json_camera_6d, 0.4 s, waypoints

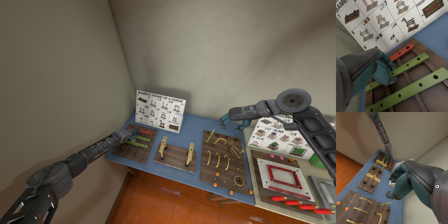R 286 73 511, 1 65 76, -94 -25 22, 36, tips 15 21 124, 24 73 126, 7 72 126, -10 40 66. L -253 202 922, 0 65 76, -27 74 -62, 16, tips 15 -31 124, 24 -61 126, 7 -63 125, -10 -40 63. Base. Camera 856, 0 -65 -76
{"right": {"position": [0.286, 0.073, 0.511], "rotation": [-0.332, 0.720, -0.609, -0.943, -0.249, 0.220], "gripper": 0.036, "thumb": [0.015, 0.021, 0.124], "index": [0.024, 0.073, 0.126], "middle": [0.007, 0.072, 0.126], "ring": [-0.010, 0.040, 0.066]}, "left": {"position": [-0.253, 0.202, 0.922], "rotation": [0.964, 0.201, -0.176, -0.267, 0.737, -0.621], "gripper": 0.016, "thumb": [0.015, -0.031, 0.124], "index": [0.024, -0.061, 0.126], "middle": [0.007, -0.063, 0.125], "ring": [-0.010, -0.040, 0.063]}, "base": [0.000, 0.000, 0.000]}

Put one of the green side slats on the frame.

{"right": {"position": [0.286, 0.074, 0.511], "rotation": [-0.332, 0.720, -0.609, -0.943, -0.249, 0.220], "gripper": 0.036, "thumb": [0.015, 0.021, 0.124], "index": [0.024, 0.073, 0.126], "middle": [0.006, 0.072, 0.126], "ring": [-0.010, 0.040, 0.066]}, "left": {"position": [-0.249, 0.179, 0.894], "rotation": [0.963, 0.202, -0.176, -0.268, 0.736, -0.621], "gripper": 0.001, "thumb": [0.016, -0.039, 0.122], "index": [0.023, -0.056, 0.124], "middle": [0.006, -0.061, 0.125], "ring": [-0.010, -0.040, 0.060]}, "base": [0.000, 0.000, 0.000]}
